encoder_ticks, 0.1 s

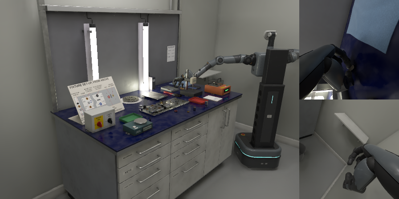R joints 68 82 -59 127 96 -52 4, 520 -122 174, 0 0 -100, 54 84 0, 10, tips 17 28 108, 26 65 109, 6 44 75, -13 40 67. L joints -1 94 -103 43 97 27 35, 67 979 9, -24 50 -83, -83 -55 -10, 0, tips 17 -34 107, 25 -55 109, 6 -44 70, -13 -40 62. Torso joints 635. Base. Camera -2546 1217 733, 95 1 -32, 2 -100 0
2823,2982,1375,3491,3135,1456,2092,10,17,28,108,26,65,109,6,44,75,-13,40,67,2042,3113,881,2533,3151,2355,2448,0,17,-34,107,25,-55,109,6,-44,70,-13,-40,62,635,0,0,2048

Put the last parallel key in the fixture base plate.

2822,2982,1375,3491,3136,1456,2092,10,17,28,108,25,65,109,6,44,75,-13,40,66,2044,3135,883,2555,3145,2356,2447,0,18,-40,105,24,-49,106,6,-44,67,-13,-40,59,635,0,0,2048
